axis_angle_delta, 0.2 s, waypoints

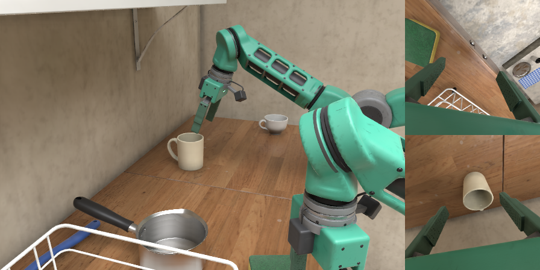R 499 -596 144, 28 -19 -94, 56 83 0, 104. L 475 31 87, 0 0 -100, 0 100 0, 104. Base. Camera 716 387 483, -20 -91 -35, -98 21 0

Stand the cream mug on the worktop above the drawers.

right position: 1.6 -0.1 -1.2; rotation: -0.15 -0.98 0.16 0.3
left position: 0.0 0.0 0.0
base: 0.0 0.0 0.0
